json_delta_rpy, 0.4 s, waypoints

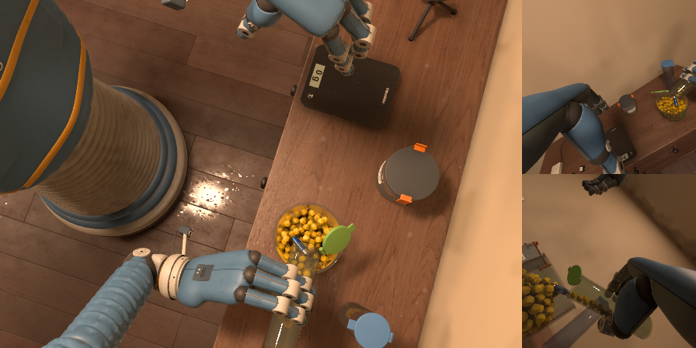R 779 -220 191, 94 -14 -32, 35 39 85, 54, tips 27 32 198, 37 111 200, 7 112 199, -22 114 193. L 643 193 397, 0 0 -100, -100 0 0, 154, tips 26 17 196, 37 -167 198, 7 -168 200, -22 -169 194. Camera 700 -148 1159, -6 15 -99, 95 31 -1

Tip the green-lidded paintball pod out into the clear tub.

{"right": {"position": {"x": -0.1, "y": 0.1, "z": 0.2}, "grip": 0.25, "thumb": {"thumb_x": 1.1, "thumb_y": 26.0, "thumb_z": -5.0}, "index": {"index_x": -0.3, "index_y": -15.8, "index_z": -3.3}, "middle": {"middle_x": 0.1, "middle_y": -6.8, "middle_z": -2.0}, "ring": {"ring_x": -0.2, "ring_y": -3.1, "ring_z": -0.5}}, "left": {"position": {"x": -0.1, "y": -0.2, "z": 0.1}, "rotation": {"roll": -0.1, "pitch": -0.1, "yaw": 0.0}}}
